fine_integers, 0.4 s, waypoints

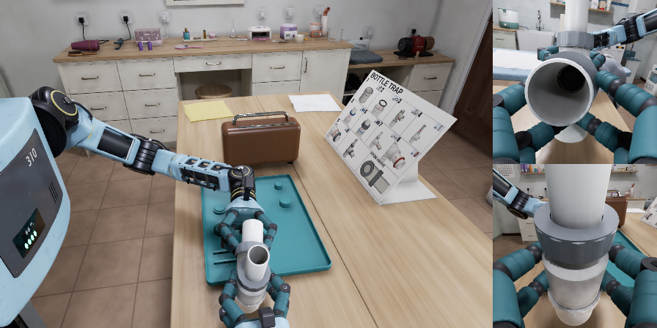R 453 -84 139, -2 100 0, 100 2 -1, 37, tips 19 -26 130, 19 27 131, -19 29 131, -19 -29 131. L 457 -17 140, -9 -100 1, -99 9 12, 43, tips 22 26 130, 19 -33 131, -19 -7 126, -19 6 125. Base. Camera 398 -419 608, 12 83 -55, 99 -15 -1
45259,-8404,13891,-12032,-12142,-11920,3661,1870,-2586,13032,1857,2695,13073,-1857,2869,13081,-1857,-2943,13052,45659,-1679,14045,11965,-11609,10577,4309,2181,2611,13031,1857,-3318,13091,-1857,-660,12580,-1857,577,12479,0,0,0

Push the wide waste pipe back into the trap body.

45182,-8225,14054,-11970,-12157,-11932,898,1843,-1558,12767,1857,1040,12690,-1857,960,12657,-1857,-1066,12705,45602,-1796,13899,12008,-11623,10526,1235,1896,1749,12980,1857,-1680,12867,-1857,-1544,12898,-1857,1506,12946,9,-14,1
